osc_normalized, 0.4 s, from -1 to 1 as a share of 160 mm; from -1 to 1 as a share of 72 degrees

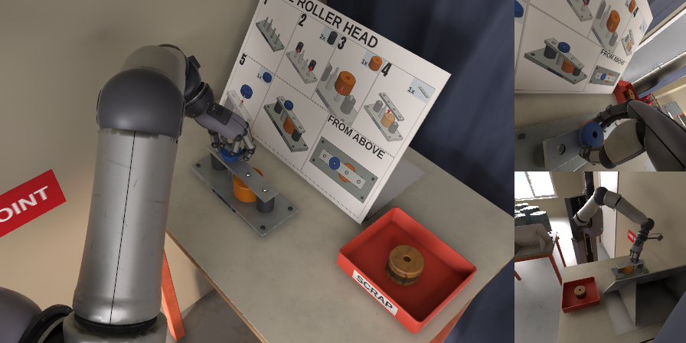R 538 -130 87, 1 0 -100, -2 -100 0, 31, tips 13 16 105, 20 59 106, 6 59 105, -8 36 47. Base. Camera -60 -356 747, 64 19 -75, 28 -96 0

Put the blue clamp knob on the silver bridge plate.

[-0.002, 0.003, -0.010, 0.003, 0.005, -0.498, 0.62, 0.000, 0.000, 0.000, 0.000, 0.000, 0.000, 0.000, 0.000, 0.000, 0.000, 0.000, 0.000, 0.000, 0.000, 0.000]
